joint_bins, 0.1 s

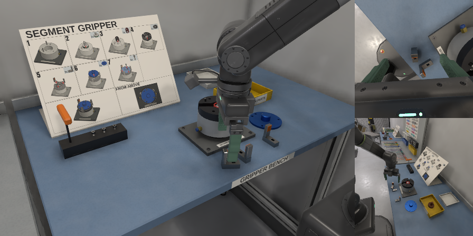R joints -43 21 112 0 47 -16, 351 184 81, 0 0 -100, 86 -51 0, 110. Torso joints 438. Base. Camera -38 579 459, 72 -48 -51, -55 -84 1

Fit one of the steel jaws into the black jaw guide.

128 130 129 128 126 128 255 128 128 128 128
